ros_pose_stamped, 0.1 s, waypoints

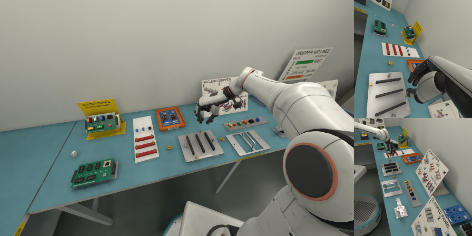R 535 184 205, 0 0 -100, 14 99 0, 16, tips 22 48 176, 34 85 178, 9 85 178, -14 57 94, -30 55 84. Base. Head 18 42. Camera 20 183 667, 70 23 -67, 31 -95 0
pose: {position: {x: 0.5353, y: 0.1842, z: 0.2048}, orientation: {x: -0.071, y: -0.997, z: 0.002, w: 0.000}}
gripper: {position: 0.0156}
thumb: {thumb_x: 0.0216, thumb_y: 0.0479, thumb_z: 0.1765}
index: {index_x: 0.0335, index_y: 0.0851, index_z: 0.1779}
middle: {middle_x: 0.0090, middle_y: 0.0846, middle_z: 0.1781}
ring: {ring_x: -0.0141, ring_y: 0.0570, ring_z: 0.0937}
little: {little_x: -0.0304, little_y: 0.0552, little_z: 0.0844}
base: {forward: 0.0000, left: 0.0000, turn_left: 0.000}
head: {pan: 0.316, tilt: 0.735}

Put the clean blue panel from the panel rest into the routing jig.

pose: {position: {x: 0.5347, y: 0.1847, z: 0.2049}, orientation: {x: -0.078, y: -0.997, z: 0.001, w: -0.003}}
gripper: {position: 0.0150}
thumb: {thumb_x: 0.0216, thumb_y: 0.0478, thumb_z: 0.1765}
index: {index_x: 0.0335, index_y: 0.0845, index_z: 0.1780}
middle: {middle_x: 0.0090, middle_y: 0.0848, middle_z: 0.1782}
ring: {ring_x: -0.0142, ring_y: 0.0568, ring_z: 0.0940}
little: {little_x: -0.0295, little_y: 0.0556, little_z: 0.0851}
base: {forward: 0.0745, left: -0.0902, turn_left: -0.002}
head: {pan: 0.320, tilt: 0.735}
